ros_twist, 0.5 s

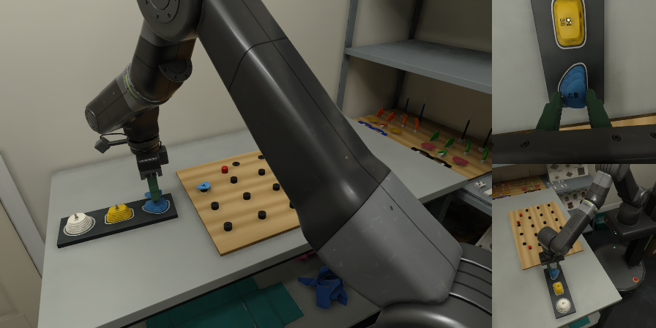R 638 235 63, 0 0 -100, 100 -1 0, 31. Base. Camera -32 250 519, 80 -31 -52, -37 -93 -2

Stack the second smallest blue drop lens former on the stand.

twist: {linear: {x: -0.001, y: 0.000, z: -0.037}, angular: {x: 0.00, y: 0.02, z: 0.00}}
gripper: {position: 0.026}
cmd_vel: {linear: {x: 0.000, y: 0.000}, angular: {z: 0.000}}
